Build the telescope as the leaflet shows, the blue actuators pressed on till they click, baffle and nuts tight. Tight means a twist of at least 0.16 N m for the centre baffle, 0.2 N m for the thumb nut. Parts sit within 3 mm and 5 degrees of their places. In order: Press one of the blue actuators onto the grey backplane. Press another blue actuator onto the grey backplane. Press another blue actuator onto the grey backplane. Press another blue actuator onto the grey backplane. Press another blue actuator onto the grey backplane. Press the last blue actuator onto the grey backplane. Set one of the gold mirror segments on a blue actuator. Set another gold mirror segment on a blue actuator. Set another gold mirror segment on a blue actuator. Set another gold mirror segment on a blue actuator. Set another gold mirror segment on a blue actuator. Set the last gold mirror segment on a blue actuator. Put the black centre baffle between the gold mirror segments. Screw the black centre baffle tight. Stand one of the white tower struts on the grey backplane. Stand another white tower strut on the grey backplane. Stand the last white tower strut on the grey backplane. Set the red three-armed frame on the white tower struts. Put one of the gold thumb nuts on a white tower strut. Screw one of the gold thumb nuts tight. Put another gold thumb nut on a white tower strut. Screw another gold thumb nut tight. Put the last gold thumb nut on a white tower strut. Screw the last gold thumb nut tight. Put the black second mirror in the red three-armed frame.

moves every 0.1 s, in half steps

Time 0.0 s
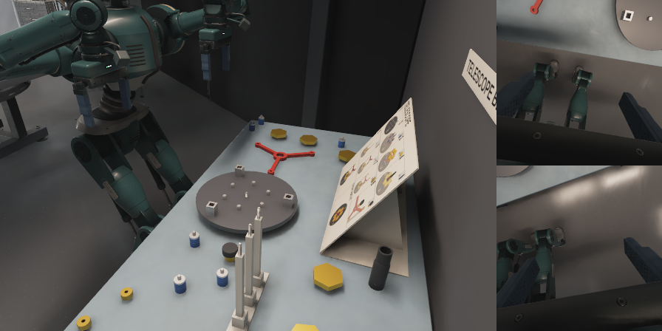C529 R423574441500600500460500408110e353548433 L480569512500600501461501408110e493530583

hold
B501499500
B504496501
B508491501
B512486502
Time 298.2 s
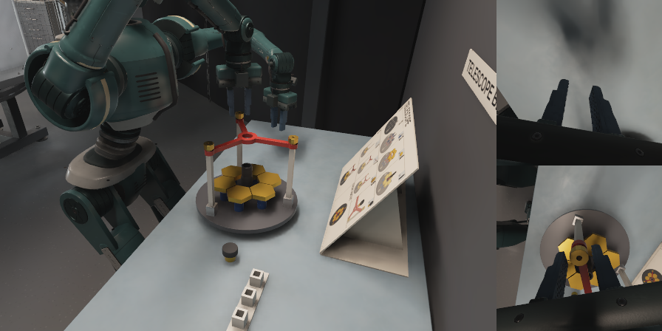C529 R495587476500600500598500519033e459492423 L529619525500600500565500424028e497551591

R500502500500504500500
R500502500500492500500
R500500500500454500500
R500500500497412501500
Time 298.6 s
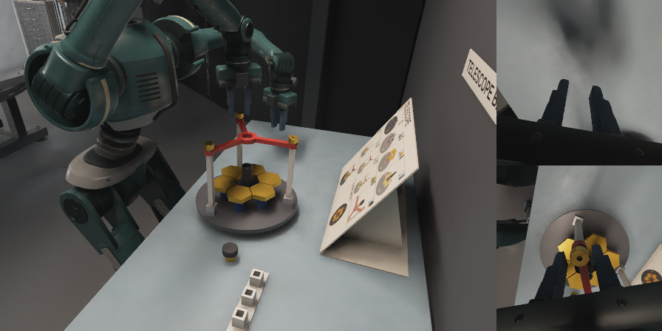C529 R495587476500600500596500530033e460493422 L529619525500600500565500424028e497551591

R501502498497390501500
R500502500497386501500
R500502500499386502500
R500502500497388501500
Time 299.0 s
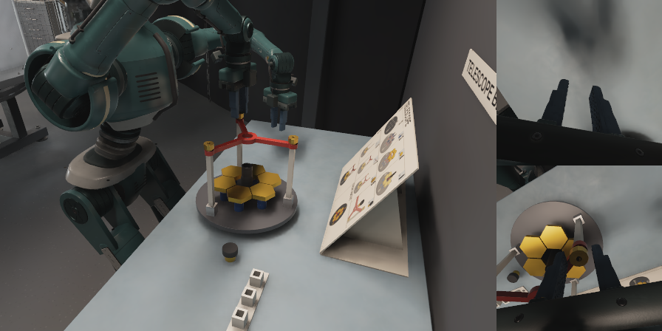C529 R495587476500600500545500589033e467500414 L529619525500600500565500424028e497551591

R500502500497388501500
R500500500497386503500
R500500500497386503500
R501500498497388501500e519532482
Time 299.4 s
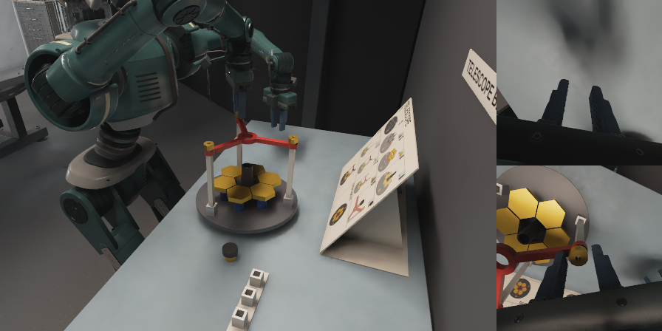C529 R495587476500600499465500593033e472508408 L529619525500600500565500424028e497551591

R500502500499388502500
R500502500499386502500
R500502500497386501500
R500500500497388501500
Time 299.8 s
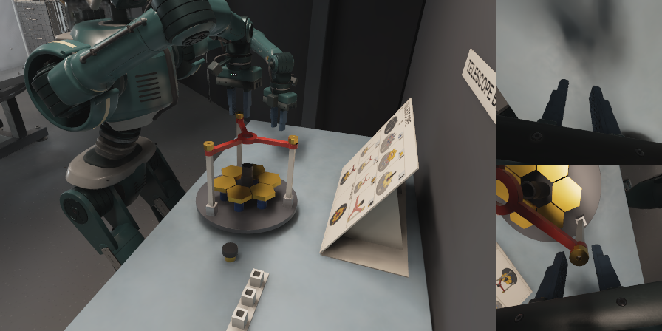C529 R496587476500600500412500547033e476516405 L529619525500600500565500424028e497551591

R500500500497386503500e512528492
R500500500497386503500
R499500502499388502500
R500502500499386502500
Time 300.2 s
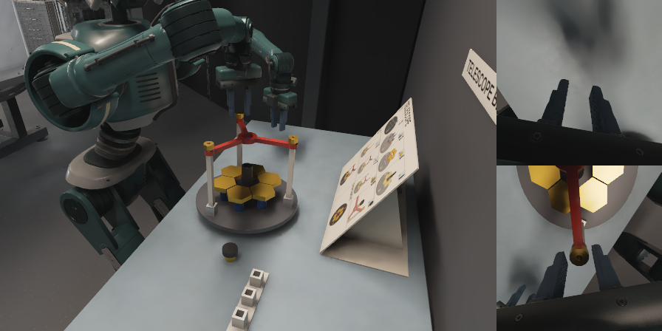C529 R495587476500600500409500458033e479522403 L529619525500600500565500424028e497551591

R500502500497388503500
R500500500497388503500
R499500502497386501500e508522497
R500500500499386502500
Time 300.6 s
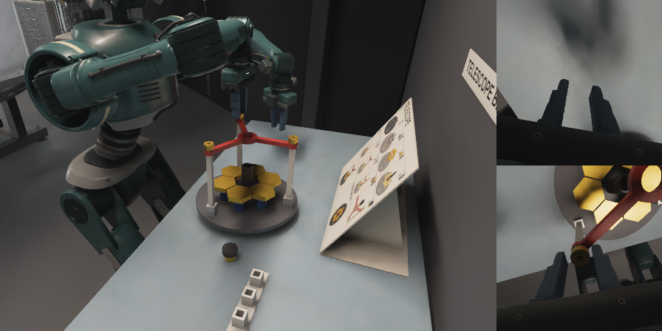C529 R495587476500600500469500405033e481528402 L529619525500600500565500424028e497551591

R500500500497388501500
R500502500497386503500
R500502500497386503500
R500500500498386504500
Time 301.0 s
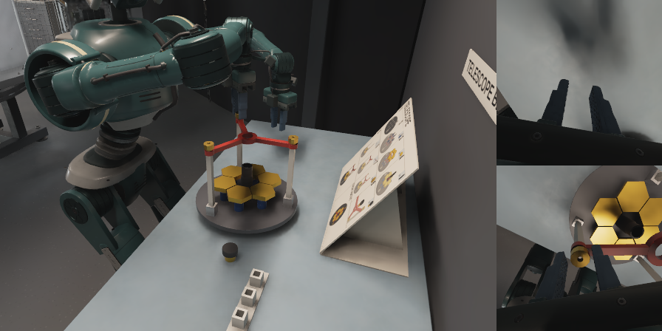C529 R495587476500600500540500408033e483533402 L529619525500600500565500424028e497551591

R500500500499388502500
R500500500497394501500
R500500500497432501500
R500500500500474500500
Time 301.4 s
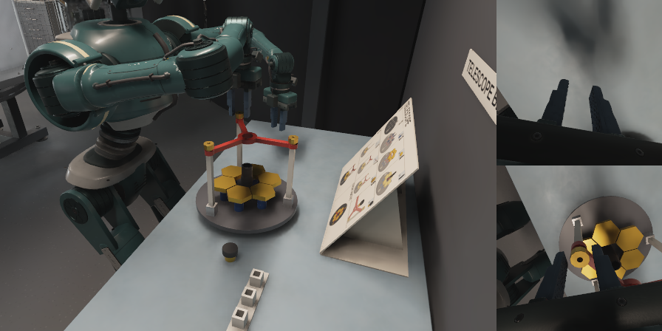C529 R496587476500600500592500462033e483537402 L529619525500600500565500424028e497551591

hold
R500500500500500500467
hold
hold
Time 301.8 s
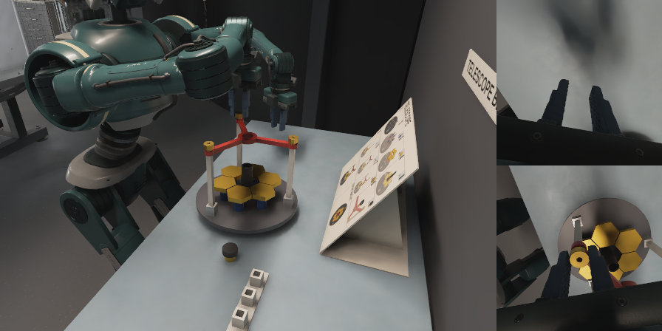C529 R496587476500600500594500466023e483537402 L529619525500600500565500424028e497551591

hold
hold
hold
R500500500501546498500e496486498
R500500500501592498500
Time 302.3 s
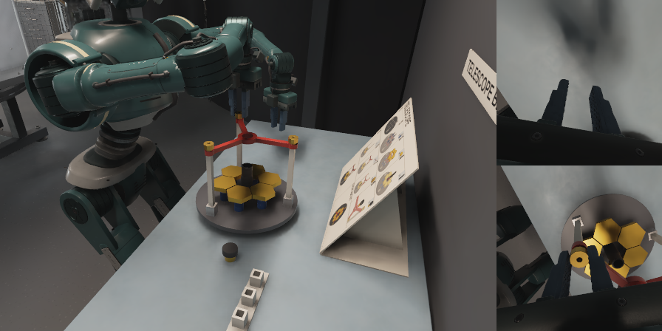C529 R495587476500600500590500456022e483536402 L529619525500600500565500424028e497551591

R500500500501612498500
R500500500502614496500
R500500500502612496500e492472498
R500500500502612496500
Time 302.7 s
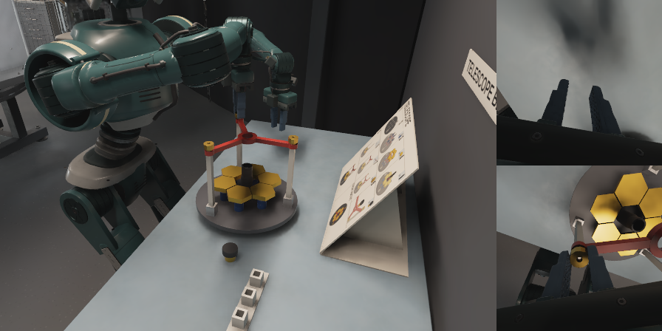C529 R495587476500600500519500402022e482532402 L529619525500600500565500424028e497551591

R500500500502614496500
R500500500502614496500
R500500500501614498500
R500500500503614499500e489470504
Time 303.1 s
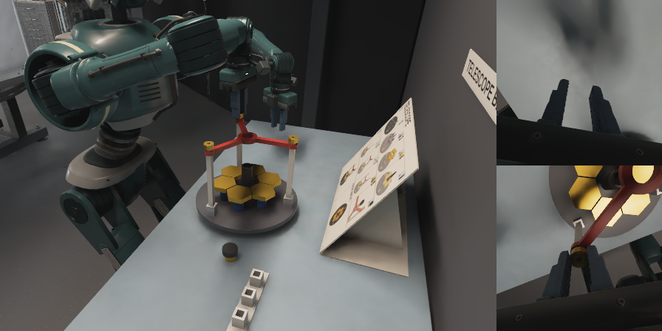C529 R495587476500600499441499419022e481527402 L529619525500600500565500424028e497551591

R500500500503614497500
R502498501503614497500
R502498501503612497500
R502498501502614496500e487466509
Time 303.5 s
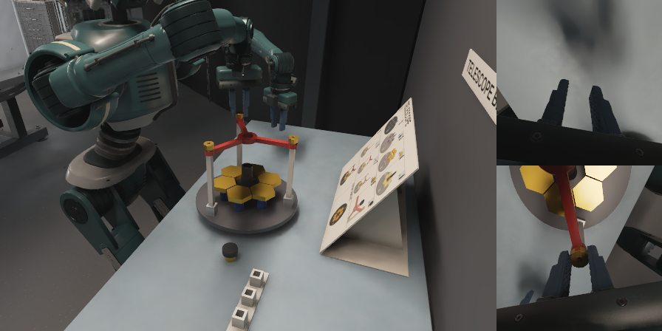C529 R495587476499600500402499479022e478521403 L529619525500600500565500424028e497551591

R502498501502614496500
R502498501502614496500
R502498501503614495500
R502498501503612495500e480460515
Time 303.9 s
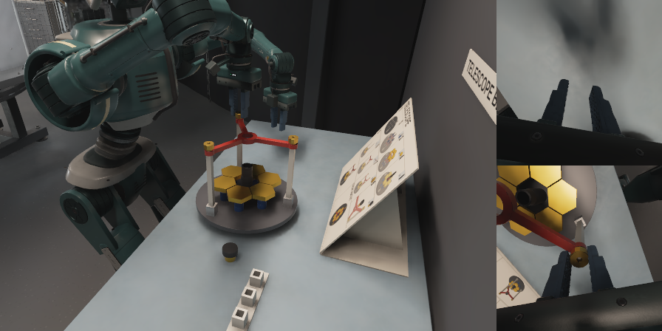C529 R495588476499600500424499565022e476515405 L529619525500600500565500424028e497551591

R502498501502614496500
R501498498502614496500
R501496498502614496500
R500496500501612498500e472458527
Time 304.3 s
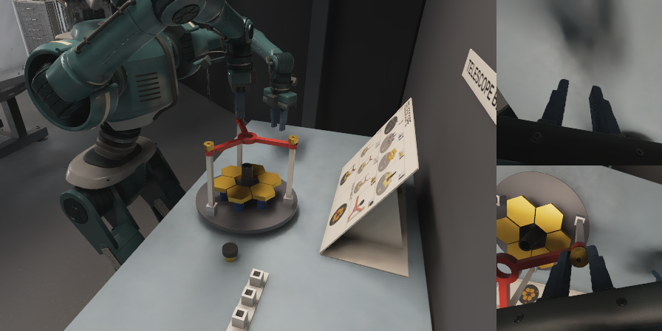C529 R495588476500600501496499600022e471507409 L529619525500600500565500424028e497551591

R500496500501612498500
R500496500501614498500
R500496500501614498500
R500496500501614498500
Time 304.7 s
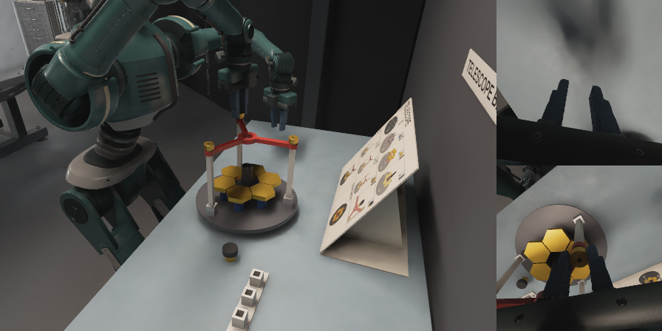C529 R495588476499600500571501571022e466499415 L529619525500600500565500424028e497551591

R499496502502612496500
R500496500502606496511
R500496500501568498500
R500500500500526500500
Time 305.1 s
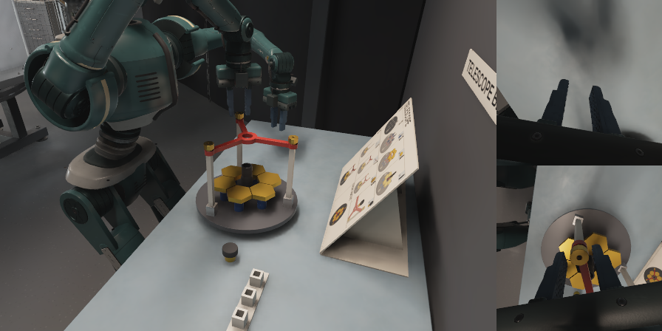C529 R495587476500600499598500518033e460493422 L529619525500600500565500424028e497551591

R500502500
R500502500500492500500
R500500500500454500500
R500500500499414502500
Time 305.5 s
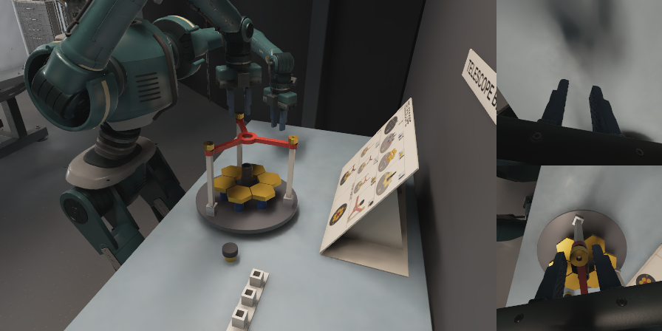C529 R495587477500600500593500538033e461494421 L529619525500600500565500424028e497551591

R501502498497394501500
R500502500497390501500
R500502500499390502500
R500500500499388502500
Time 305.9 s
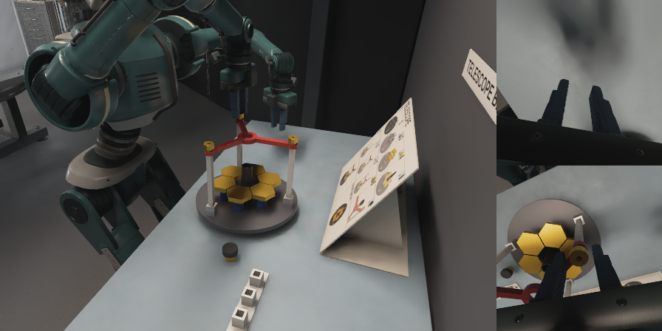C529 R495587476500600500538500593033e467501413 L529619525500600500565500424028e497551591

R500500500497390501500
R500500500497388501500
R500502500497390501500e520532481
R500502500499390502500
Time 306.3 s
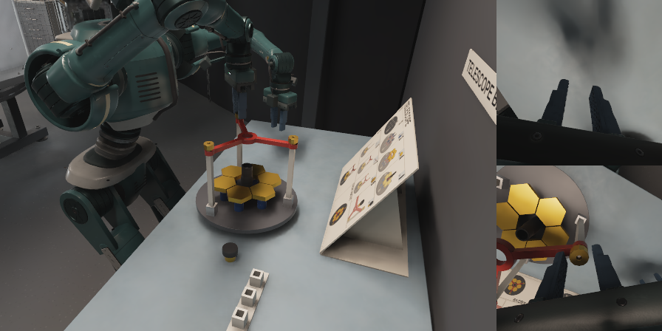C529 R496587476500600500468500595033e472509408 L529619525500600500565500424028e497551591

R500502500497390503500
R500500500497390503500
R499500502499388502500
R500500500499390502500
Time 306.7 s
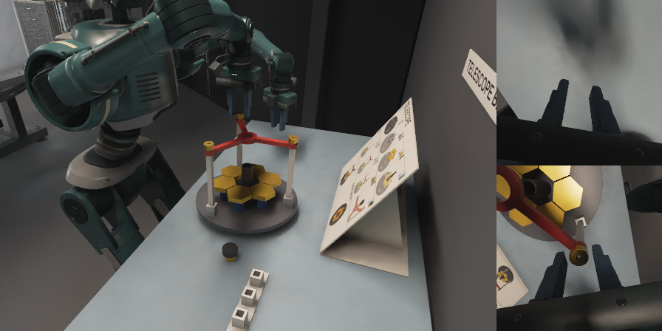C529 R495587476500600500406500533033e476516405 L529619525500600500565500424028e497551591

R500502500497388501500e512526492
R500502500497390501500
R499500502497388503500
R500500500498388504500
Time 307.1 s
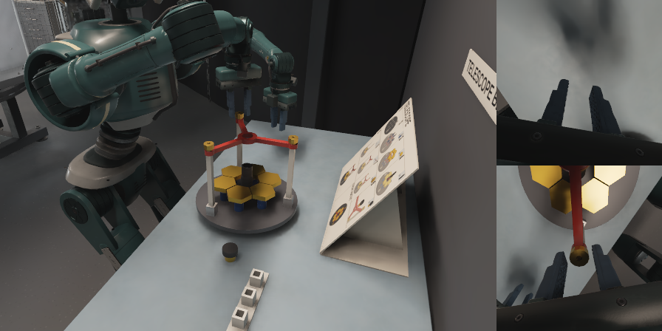C529 R495587476500600500411500455033e479522403 L529619525500600500565500424028e497551591

R500500500499390502500
R500502500499390502500
R500502500497388501500
R499500502497390501500
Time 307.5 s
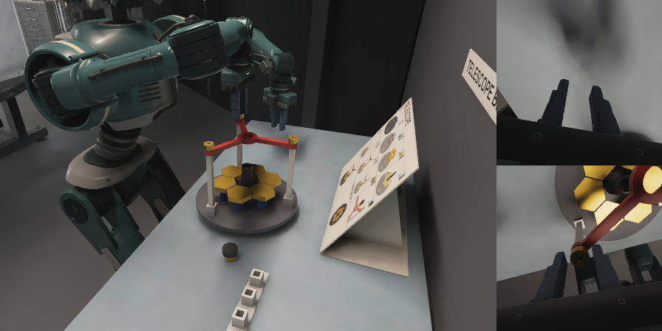C529 R496587476500600500471500404033e481529402 L529619525500600500565500424028e497551591

R500500500497390503500e504514500
R500500500497390503500
R500502500497390501500
R500502500499398502500
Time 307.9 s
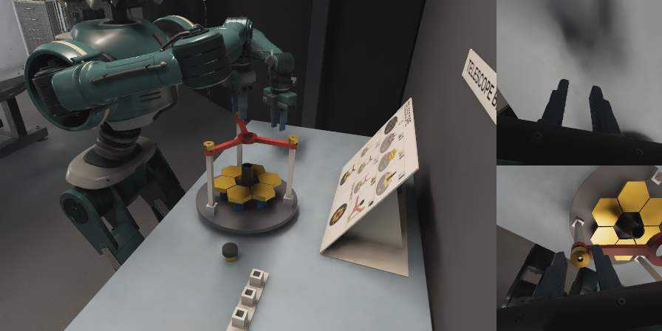C529 R495588476500600500548500412033e482533402 L529619525500600500565500424028e497551591

R500500500499434502500
hold
hold
R500500500500500500467
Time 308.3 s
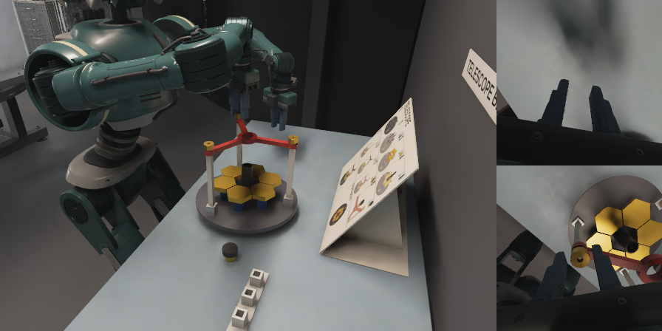C529 R496587476500600500564500423033e483534402 L529619525500600500565500424028e497551591

hold
hold
hold
hold
hold
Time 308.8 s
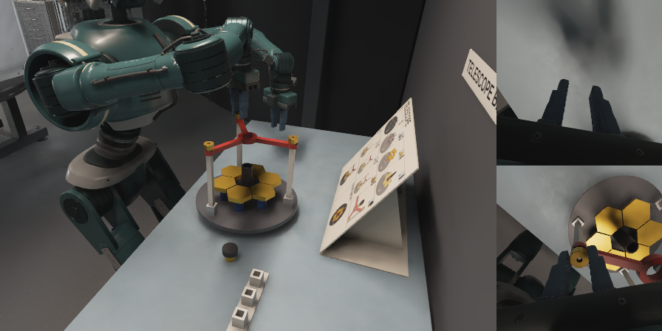C529 R496587476500600500564500424023e483534402 L529619525500600500565500424028e497551591

R500500500500544500500
R500500500501586498500
R500500500501604498500
R500500500502608496500e493474501
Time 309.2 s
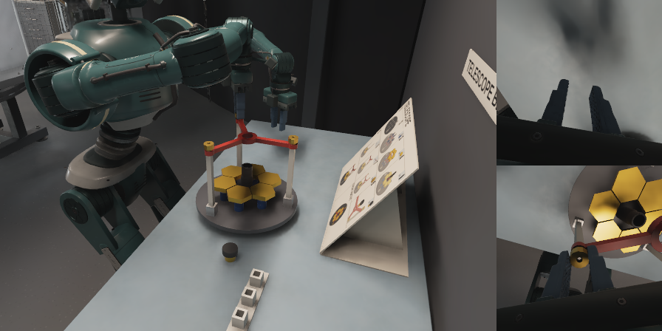C529 R496588476499600500511500401023e482532402 L529619525500600500565500424028e497551591

R500500500502606496500
R500500500503606497500
R500500500503606499500
R500500500503606497500e490472502
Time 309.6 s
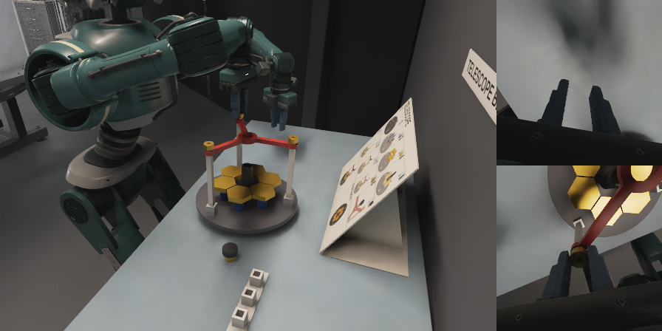C529 R495588476499600499439499421023e481528402 L529619525500600500565500424028e497551591

R500500500502608496500
R500500500503608497500
R502500501503608497500
R502500501502606496500e488468508
